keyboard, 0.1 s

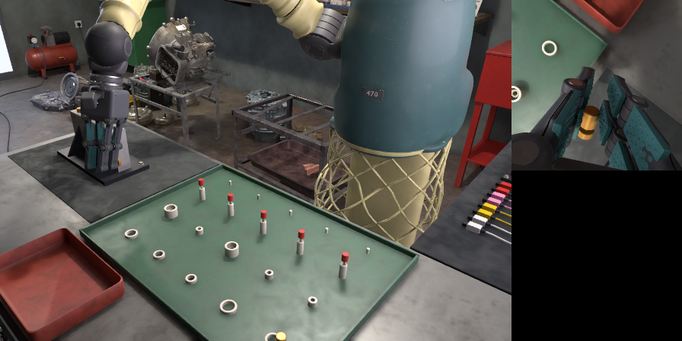R -316 390 764, -12 95 -30, -93 0 38, 18. Camera 522, 0 48 88, 100 0 0

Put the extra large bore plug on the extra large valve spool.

> a5 r11 w15 k4 j1 x7
